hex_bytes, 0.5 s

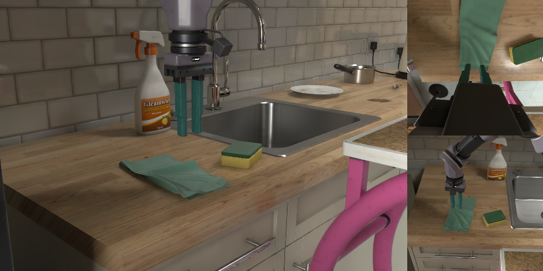R -26 214 821, 0 100 0, 77 0 64, 22. Camera 1236, 0 27 96, 100 0 0

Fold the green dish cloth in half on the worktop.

82B90EA4881180B8CB9A3
